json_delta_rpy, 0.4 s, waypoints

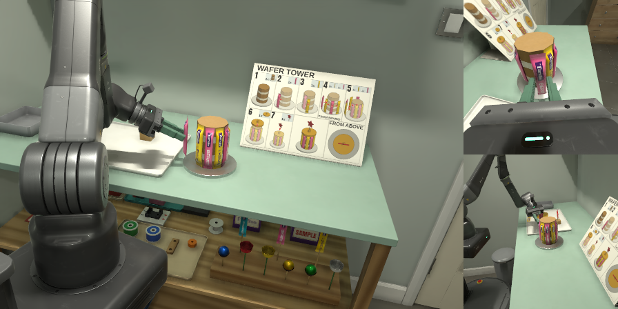R 544 78 106, 46 -77 -44, -86 -51 -1, 23. Base. Camera -304 -429 561, 82 33 -46, 41 -91 9

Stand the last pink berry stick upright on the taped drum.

{"arm": {"position": {"x": 8.7, "y": -14.4, "z": -11.1}, "rotation": {"roll": -1.4, "pitch": -0.3, "yaw": 0.9}, "grip": 0.17}}
